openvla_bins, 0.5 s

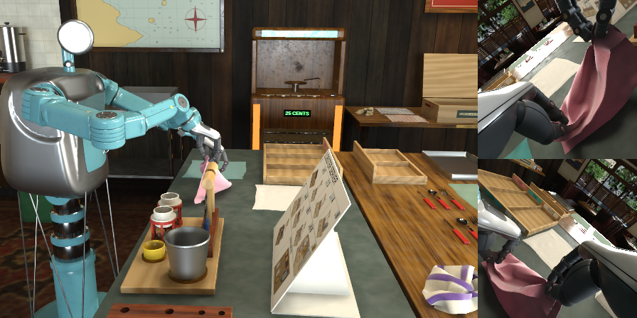R -101 -5 1551, 2 92 40, 99 -7 12, 0, tips 16 34 123, 21 51 124, 5 48 126. L -97 43 1699, -3 99 14, -96 -6 26, 5, tips 13 -39 123, 22 -49 125, 4 -68 124. Base. Camera 601, 1 -96 -28

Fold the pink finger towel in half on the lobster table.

114 112 125 121 140 124 0 128 128 128 128 128 128 128 128 128 121 88 137 137 120 117 0 128 128 128 128 128 128 128 128 128 128 128 128
